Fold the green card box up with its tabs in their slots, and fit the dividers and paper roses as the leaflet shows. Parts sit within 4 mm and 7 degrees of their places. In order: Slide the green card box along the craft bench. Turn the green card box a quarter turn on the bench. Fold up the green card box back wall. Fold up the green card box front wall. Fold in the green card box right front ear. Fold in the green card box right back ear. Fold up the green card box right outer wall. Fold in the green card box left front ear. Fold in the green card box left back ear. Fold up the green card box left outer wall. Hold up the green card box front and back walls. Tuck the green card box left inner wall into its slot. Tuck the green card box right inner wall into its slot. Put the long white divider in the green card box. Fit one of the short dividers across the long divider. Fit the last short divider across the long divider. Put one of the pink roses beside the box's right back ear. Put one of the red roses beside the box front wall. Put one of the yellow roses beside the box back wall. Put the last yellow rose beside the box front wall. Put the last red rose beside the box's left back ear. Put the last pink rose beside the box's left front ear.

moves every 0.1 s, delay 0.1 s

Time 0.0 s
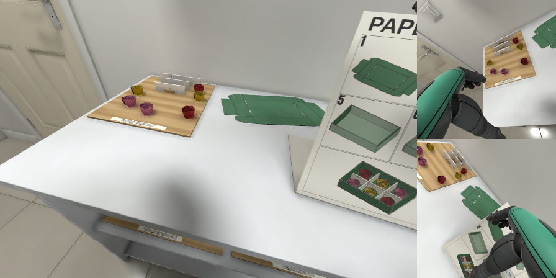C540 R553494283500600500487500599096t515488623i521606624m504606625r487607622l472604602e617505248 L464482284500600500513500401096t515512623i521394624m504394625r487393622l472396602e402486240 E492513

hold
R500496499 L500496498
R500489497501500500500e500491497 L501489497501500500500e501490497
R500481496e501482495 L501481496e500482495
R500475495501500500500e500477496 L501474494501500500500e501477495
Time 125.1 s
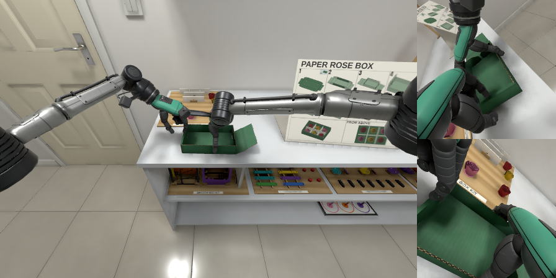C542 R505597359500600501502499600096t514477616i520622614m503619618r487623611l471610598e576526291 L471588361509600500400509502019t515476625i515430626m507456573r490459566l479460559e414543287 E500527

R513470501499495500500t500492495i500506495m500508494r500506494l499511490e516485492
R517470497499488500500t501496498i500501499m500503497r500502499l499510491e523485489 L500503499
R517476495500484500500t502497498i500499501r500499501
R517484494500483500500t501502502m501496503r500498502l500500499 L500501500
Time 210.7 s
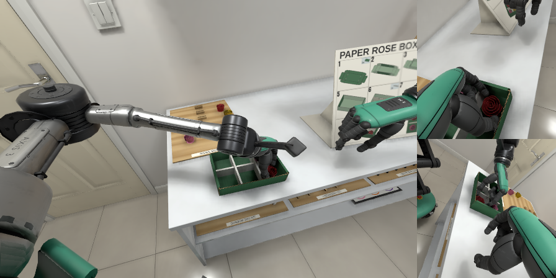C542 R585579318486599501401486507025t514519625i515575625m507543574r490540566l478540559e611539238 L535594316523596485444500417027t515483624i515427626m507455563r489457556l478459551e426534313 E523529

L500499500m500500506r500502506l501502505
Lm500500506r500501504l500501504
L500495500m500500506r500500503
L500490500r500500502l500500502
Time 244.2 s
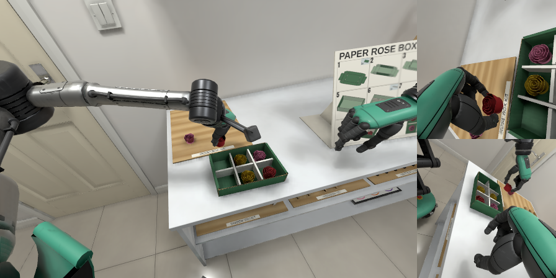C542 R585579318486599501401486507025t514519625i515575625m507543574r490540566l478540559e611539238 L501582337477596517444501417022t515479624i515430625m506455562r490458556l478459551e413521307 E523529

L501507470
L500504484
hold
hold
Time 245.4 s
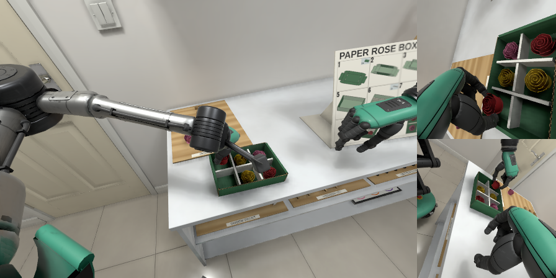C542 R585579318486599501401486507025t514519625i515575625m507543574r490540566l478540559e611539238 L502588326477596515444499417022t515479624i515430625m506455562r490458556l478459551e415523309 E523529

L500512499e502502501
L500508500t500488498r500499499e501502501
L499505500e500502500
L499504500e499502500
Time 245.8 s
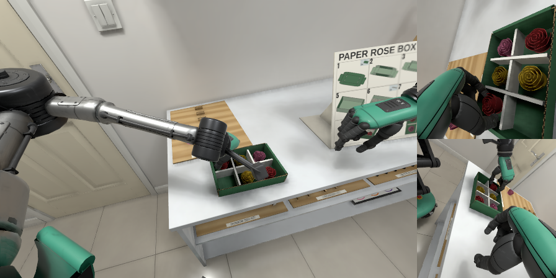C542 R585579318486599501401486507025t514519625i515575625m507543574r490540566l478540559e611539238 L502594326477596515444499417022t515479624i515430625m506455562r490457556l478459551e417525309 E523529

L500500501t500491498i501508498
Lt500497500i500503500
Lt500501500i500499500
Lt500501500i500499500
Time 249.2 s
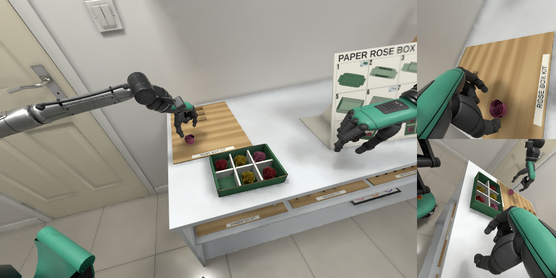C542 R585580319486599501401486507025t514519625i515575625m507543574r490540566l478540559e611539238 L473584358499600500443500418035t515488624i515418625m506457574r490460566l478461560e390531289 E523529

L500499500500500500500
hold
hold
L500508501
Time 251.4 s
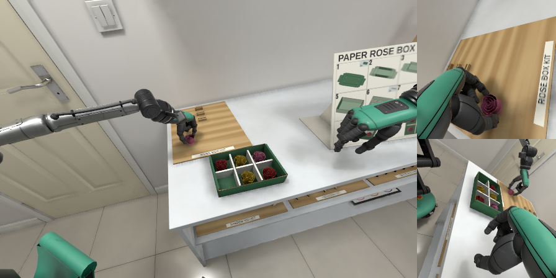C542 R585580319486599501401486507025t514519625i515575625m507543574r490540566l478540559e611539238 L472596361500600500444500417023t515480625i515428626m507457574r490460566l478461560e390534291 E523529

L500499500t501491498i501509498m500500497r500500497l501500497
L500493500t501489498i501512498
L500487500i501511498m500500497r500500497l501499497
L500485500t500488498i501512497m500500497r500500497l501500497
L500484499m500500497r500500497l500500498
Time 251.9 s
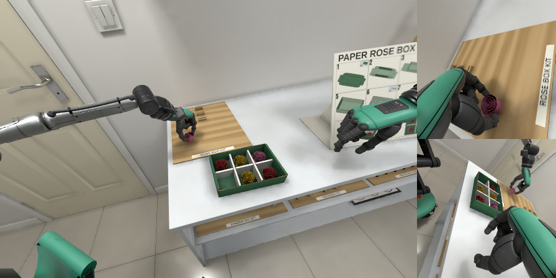C542 R585580319486599501401486507025t514519625i515575625m507543574r490540566l478540559e611539238 L472593361500600500444500417021t515479624i515429625m507457571r490460563l479461557e390533290 E523529

L499481499t501488498m500500497r500500497l500500498
L499480499
L499487499m500500497r500499497l500499498
hold
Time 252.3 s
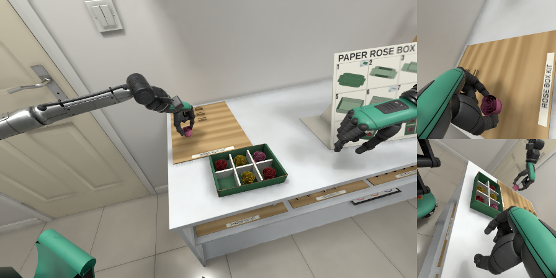C542 R585580319486599501401486507025t514519625i515575625m507543574r490540566l478540559e611539238 L471584360500600500444500417021t515479624i515430625m507457567r490460559l479460554e390532290 E523529

Li502511498m500500497l500499498
Lm500499498r499499499
L501499497
L506497482
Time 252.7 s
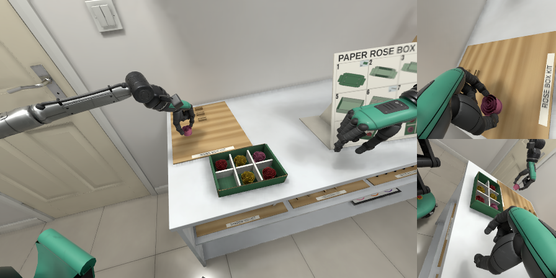C542 R585580319486599501401486507025t514519625i515575625m507543574r490540566l478540559e611539238 L471584360500600499444500417022t515479624i515429625m507456564r490459557l478459552e390532289 E523529

L512494465499500501500m500499499r500499499l500499499
L515492455
L516492452499500501500
L518494451498500501500
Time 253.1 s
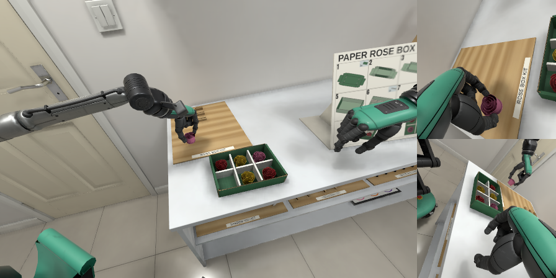C542 R585580319486599501401486507025t514519625i515575625m507543574r490540566l478540559e611539238 L477581345499600499444499417022t515479624i515429625m507455563r490458556l478458551e387532287 E523529

L521496453e503494504
L528499457498500501500e511491515
L534503461497500501500e521487525
L538508466497500502500
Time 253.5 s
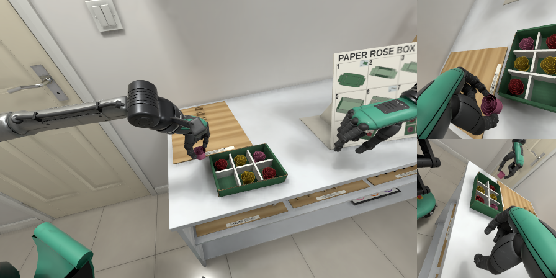C542 R585580319486599501401486507025t514519625i515575625m507543574r490540566l478540559e611539238 L487580325498600497444496417022t515479624i515429625m507455563r490458556l478458551e389530288 E523529

L539509471
L532509476498501501500
L523506482
L513502491
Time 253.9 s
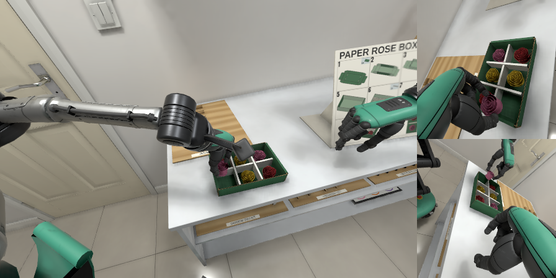C542 R585579318486599501401486507025t514519625i515575625m507543574r490540566l478540559e611539238 L502583313496600494444492418022t515479624i515429625m507455563r490458556l478458551e403524301 E523529

hold
hold
hold
hold
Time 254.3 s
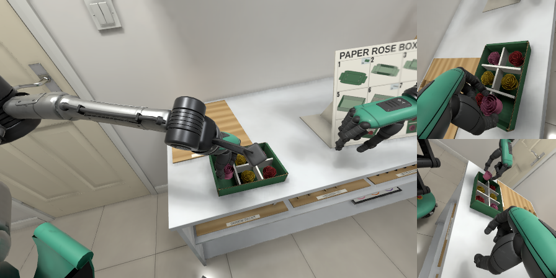C542 R585579318486599501401486507025t514519625i515575625m507543574r490540566l478540559e611539238 L504584311496600494444492418022t515479624i515429625m507455563r490458556l478458551e407523304 E523529

L500501498500499500500
L500503497
L499506497
L499509498
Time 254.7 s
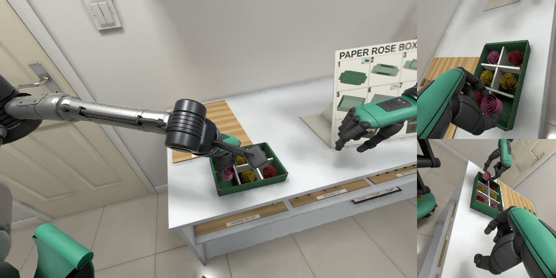C542 R585579318486599501401486507025t514519625i515575625m507543574r490540566l478540559e611539238 L504585311496600494444492417022t515479624i515429625m507455563r490458556l478458551e407524304 E523529

L500512500
L501514500e503503502
L500513499e502502502
L500512499e501503502
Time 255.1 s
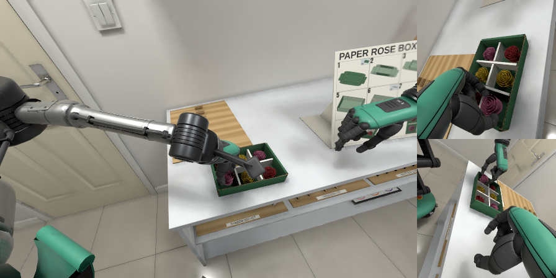C542 R585579318486599501401486507025t514519625i515575625m507543574r490540566l478540559e611539238 L504590311496600494444492417022t515479624i515429625m507455563r490458556l478458551e408526305 E523529

L500510500e501504501
L500504501
L499503499
L499503499t501491498i501508498r500499500
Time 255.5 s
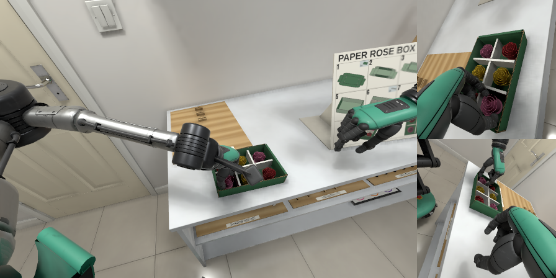C542 R585580319486599501401486507025t514519625i515575625m507543574r490540566l478540559e611539238 L504594311496600494444492417022t515479624i515429625m507455563r490458556l478458551e409527305 E523529

Lt500497500i500503500
Lt500501500i500499500r500501500
Lt500501500i500499500r500501500
Lt500502500i500498500
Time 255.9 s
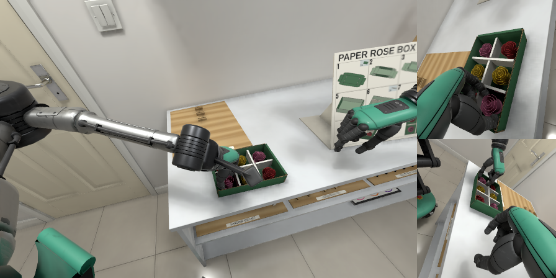C542 R585580319486599501401486507025t514519625i515575625m507543574r490540566l478540559e611539238 L504595311496600493444492417024t515480624i515428626m507455563r490458556l478458551e409528305 E523529

hold
hold
Lt500501500
L500498499
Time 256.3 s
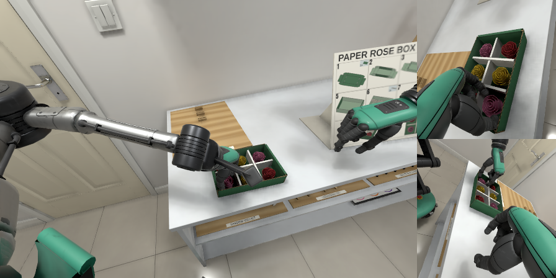C542 R585580319486599501401486507025t514519625i515575625m507543574r490540566l478540559e611539238 L504595311496600494444492417026t515481624i515426626m507455563r490458556l478458551e409528306 E523529

L500492499
L500487500i500499500m500501502r500500502l500501501
L499484500t500499500m500501506r500500504l500502503
L499482500r500501503l501502506
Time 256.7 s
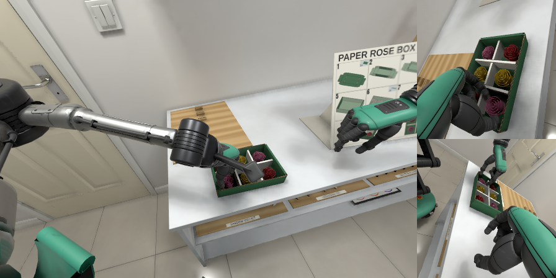C542 R585580319486599501401486507025t514519625i515575625m507543574r490540566l478540559e611539238 L504591311496600494444492417027t515482624i515426626m507456564r490458557l478459551e408527305 E523529

L500479500m500500506r500501506
L501478499m500500505
L501485499m500500505r500500504l500500502
Ll500500502
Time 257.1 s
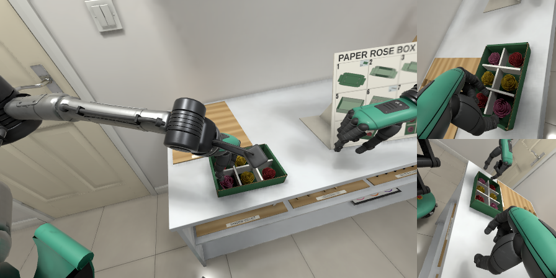C542 R585580319486599501401486507025t514519625i515575625m507543574r490540566l478540559e611539238 L504583311496600494444493417026t515481624i515425626m507456572r490460563l479460557e407524304 E523529

Lr500500502
Ll500500501
Li500499500l500500501
Lt515494501i500490500m499500505r500500502
Lt541473493i502467495m498490532r500502515l501502505
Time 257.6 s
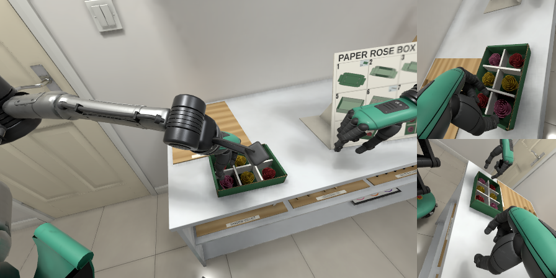C542 R585580319486599501401486507025t514519625i515575625m507543574r490540566l478540559e611539238 L504582311496600494444492417026t515481624i515425626m507456574r490460566l478461559e407523304 E523529

Lt551452477i505449485m497447551r496477547l497494528
Lt535438461i510447474m498403528r493426547l487458544
Lt497438455i509469481m500404492r492396511l477425524
Lt485460469r496421484l484427496
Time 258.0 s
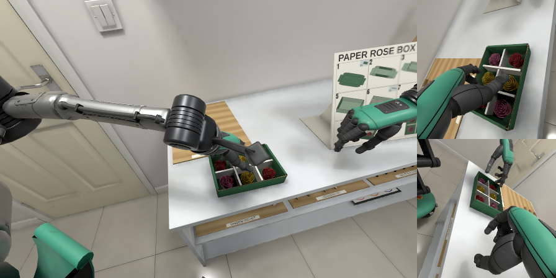C542 R585580319486599501401486507025t514519625i515575625m507543574r490540566l478540559e611539238 L504582311496600494444492417036t572425596i522367607m503382625r484413621l467440601e407523304 E523529

Lt491483486i503494493m501488491r500475487l495467490
Lt498498499i502499499m500509507r501499499l500492494
Lt498508510i502507507m500550522r502527515l501507505
Lt490515516i502522518m501595498r505578507l508541511
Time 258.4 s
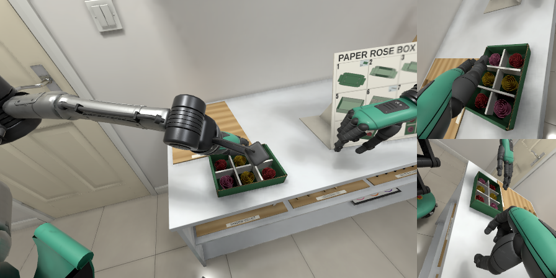C542 R585580319486599501401486507025t514519625i515575625m507543574r490540566l478540559e611539238 L504582311496600494444492417025t558398576i527360600m504358612r483363606l458386593e407523304 E523529

Lt481520516i501527518m501592456r507597467l517573489
Lt479516510m500554442r505567443l517565459
Lt485508503i500511505r502521450l515530452
Lt494504500i500504502l505504474
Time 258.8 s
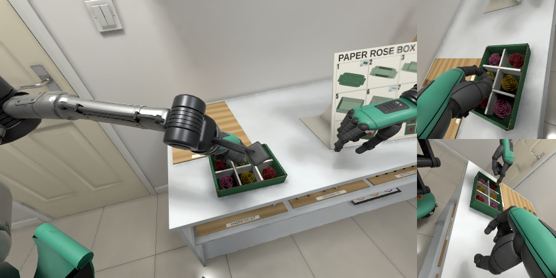C542 R585580319486599501401486507025t514519625i515575625m507543574r490540566l478540559e611539238 L504582311496600494444492417000t536419594i528387620m505460574r490464572l477463571e407523304 E523529

Lt499502500m500500494r500499494l500500493
L502500499t500502501m500499495r500500498l500500498
L515500494497500499500r500499498e514493508
L529501489493500498500
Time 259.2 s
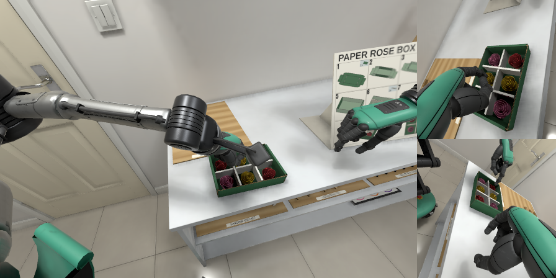C542 R585580319486599501401486507025t514519625i515575625m507543574r490540566l478540559e611539238 L505582310496600493444492417000t533421594i528390621m505460564r490463560l478463556e408523304 E523529

L537501486490501498500l500499499
L539502485490501497500
L533503487492500497500
L524506489493500498500e523502508
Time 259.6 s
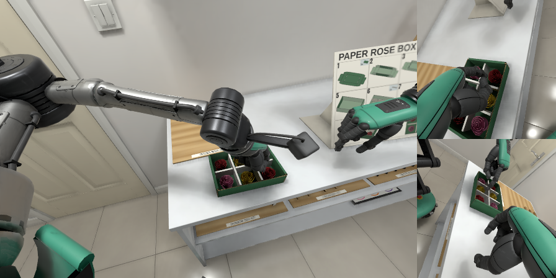C542 R585580318486599501401486507025t514519625i515575625m507543574r490540566l478540559e611539238 L521583303499598479443482420000t533422595i528390621m505460564r490462558l478462555e421521311 E523529

L513513493e513504505
L504520497e506507503
L500518499500500499500e503507501
L499514500
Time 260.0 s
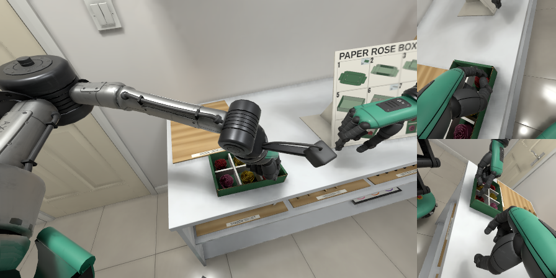C542 R585579318486599501401486507025t514519625i515575625m507543574r490540566l478540559e611539238 L526589301500597475443479421000t533422595i528390621m505460564r490462558l478462555e429523313 E523529

L499507500
L499502501
hold
hold
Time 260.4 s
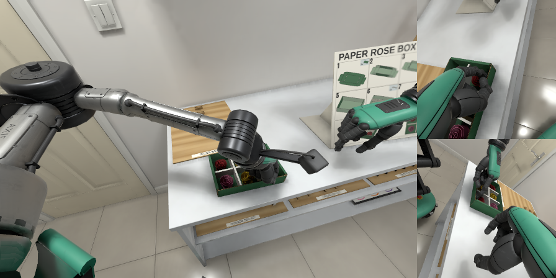C542 R585580318486599501401486507025t514519625i515575625m507543574r490540566l478540559e611539238 L526592301501597475443480421000t533422595i529390621m505460564r490462558l478462554e429525314 E523529

hold
L499500501
L498500502
Li500501501
L499499500
L500498499
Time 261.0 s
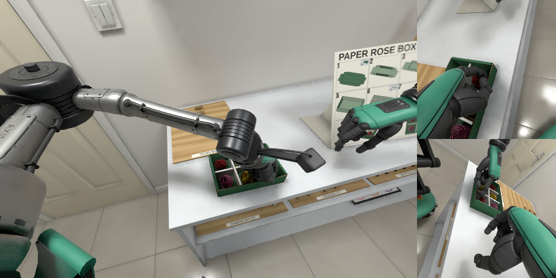C542 R585580318486599501401486507025t514519625i515575625m507543574r490540566l478540559e611539238 L525592302501597475443480421000t533422595i529390621m505460564r490462558l478462554e428525313 E523529

L501495499
L501489499
L500484499i500499499
L499488500
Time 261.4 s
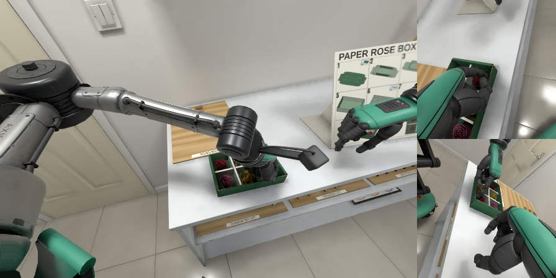C542 R585580318486599501401486507025t514519625i515575625m507543574r490540566l478540559e611539238 L525590301501597475443479421000t533422595i529391622m505460564r490462558l478462554e428524313 E523529

hold
L500500500
hold
L500498500
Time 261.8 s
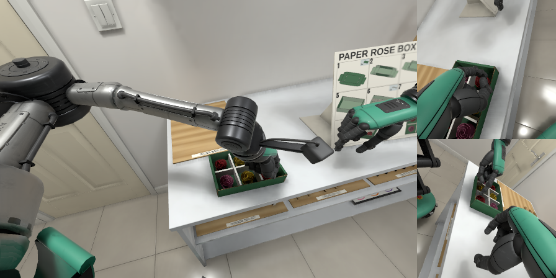C542 R585580318486599501401486507025t514519625i515575625m507543574r490540566l478540559e611539238 L525587301501597475443480421000t533422595i529390621m505460564r490462558l478462554e428523313 E523529

L500490500
L500481501
L498476500
L495474498e494486495
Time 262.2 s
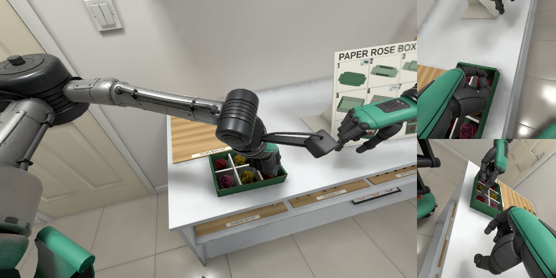C542 R585580318486599501401486507025t514519625i515575625m507543574r490540566l478540559e611539238 L525583302501597475443480421000t533422595i529390621m505460564r490462558l478462554e427521312 E523529

L491471494
L487470492
L486474492
L488481494
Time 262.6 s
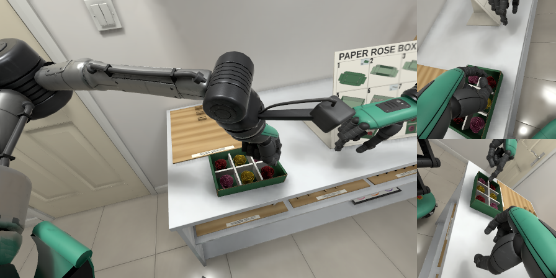C542 R585579318486599501401486507025t514519625i515575625m507543574r490540566l478540559e611539238 L522570300501597475443480421000t533422595i529390621m505460564r490462558l478462554e422516310 E523529

L493490496
L498496499
hold
hold
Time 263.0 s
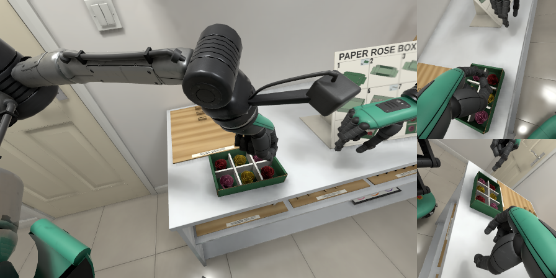C542 R585579318486599501401486507025t514519625i515575625m507543574r490540566l478540559e611539238 L518565298501597475443480421000t533422595i529390621m505460564r490462558l478462554e419515308 E523529

hold
hold
hold
hold
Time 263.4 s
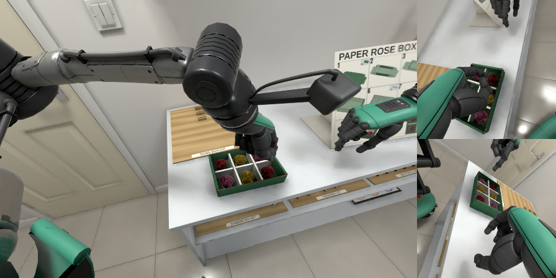C542 R585579318486599501401486507025t514519625i515575625m507543574r490540566l478540559e611539238 L518565298501597475443480421000t533422595i529390621m505460564r490462558l478462554e419515308 E523529

hold
hold
hold
hold
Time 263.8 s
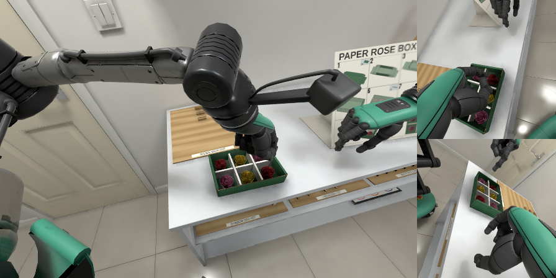C542 R585579318486599501401486507025t514519625i515575625m507543574r490540566l478540559e611539238 L518565298501597475443479421000t533422595i529390621m505460564r490462558l478462554e419515308 E523529

done
